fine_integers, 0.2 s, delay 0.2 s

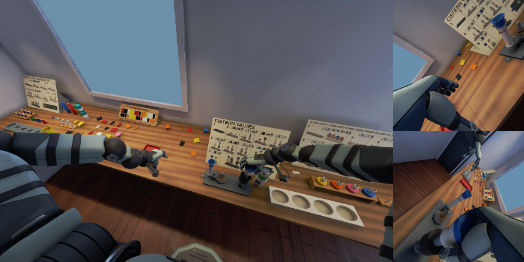R 509 -129 182, -1 0 -100, 12 99 0, 50, tips 12 8 104, 18 71 105, 3 69 105, -11 69 102. L 416 288 192, 0 -1 -100, -100 9 0, 81, tips 13 10 103, 18 -89 104, 3 -89 105, -11 -90 102. Base. Head 16 44. Camera 134 24 751, 69 20 -70, 28 -96 0
50909,-12929,18191,-1959,-31297,-6,4964,1248,778,10429,1799,7108,10519,290,6895,10497,-1051,6937,10179,41591,28784,19175,21149,-23148,28,8060,1260,1029,10332,1775,-8899,10427,337,-8949,10526,-1056,-9012,10209,0,0,0,2799,7666

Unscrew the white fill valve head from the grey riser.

51024,-12995,18194,-15504,-27247,96,4760,1229,893,10429,1798,6922,10520,291,6922,10495,-1049,7012,10177,41607,28762,19174,21149,-23142,33,8060,1259,1028,10332,1776,-8899,10427,337,-8948,10526,-1057,-9014,10208,0,12,0,2795,7666
